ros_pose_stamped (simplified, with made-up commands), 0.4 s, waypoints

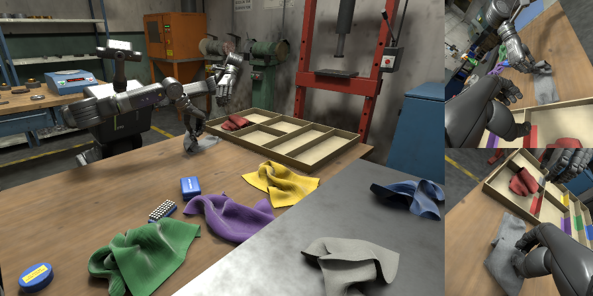R 545 94 870, -2 -10 -99, 16 98 -10, 1, tips 19 44 122, 21 61 126, 4 58 125, -13 53 122, -27 55 110. L 528 299 953, 14 -13 -98, -34 93 -17, 46, tips 14 -16 124, 21 -77 125, 4 -77 125, -12 -78 122, -28 -80 109. Base. Camera 1356 -553 1272, -64 65 -42, 72 70 -2
right_pose: {position: {x: 0.5453, y: 0.0939, z: 0.8702}, orientation: {x: -0.078, y: -0.996, z: 0.050, w: 0.004}}
right_gripper: {position: 0.0008}
right_thumb: {thumb_x: 0.0189, thumb_y: 0.0439, thumb_z: 0.1218}
right_index: {index_x: 0.0213, index_y: 0.0614, index_z: 0.1264}
right_middle: {middle_x: 0.0040, middle_y: 0.0579, middle_z: 0.1251}
right_ring: {ring_x: -0.0126, ring_y: 0.0527, ring_z: 0.1217}
right_little: {little_x: -0.0273, little_y: 0.0546, little_z: 0.1095}
left_pose: {position: {x: 0.5280, y: 0.2986, z: 0.9534}, orientation: {x: -0.176, y: 0.980, z: -0.077, w: 0.059}}
left_gripper: {position: 0.0459}
left_thumb: {thumb_x: 0.0144, thumb_y: -0.0164, thumb_z: 0.1242}
left_index: {index_x: 0.0213, index_y: -0.0771, index_z: 0.1251}
left_middle: {middle_x: 0.0037, middle_y: -0.0773, middle_z: 0.1251}
left_ring: {ring_x: -0.0123, ring_y: -0.0781, ring_z: 0.1217}
left_little: {little_x: -0.0279, little_y: -0.0800, little_z: 0.1093}
base: {forward: 0.0000, left: 0.0000, turn_left: 0.000}

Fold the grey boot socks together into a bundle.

right_pose: {position: {x: 0.5466, y: 0.1144, z: 0.8551}, orientation: {x: -0.009, y: -0.994, z: 0.113, w: 0.001}}
right_gripper: {position: 0.0000}
right_thumb: {thumb_x: 0.0185, thumb_y: 0.0669, thumb_z: 0.1108}
right_index: {index_x: 0.0200, index_y: 0.0407, index_z: 0.1184}
right_middle: {middle_x: 0.0044, middle_y: 0.0503, middle_z: 0.1218}
right_ring: {ring_x: -0.0126, ring_y: 0.0516, ring_z: 0.1217}
right_little: {little_x: -0.0272, little_y: 0.0550, little_z: 0.1095}
left_pose: {position: {x: 0.5279, y: 0.2986, z: 0.9533}, orientation: {x: -0.176, y: 0.980, z: -0.077, w: 0.059}}
left_gripper: {position: 0.0462}
left_thumb: {thumb_x: 0.0146, thumb_y: -0.0170, thumb_z: 0.1243}
left_index: {index_x: 0.0213, index_y: -0.0770, index_z: 0.1251}
left_middle: {middle_x: 0.0037, middle_y: -0.0765, middle_z: 0.1250}
left_ring: {ring_x: -0.0122, ring_y: -0.0774, ring_z: 0.1217}
left_little: {little_x: -0.0279, little_y: -0.0793, little_z: 0.1093}
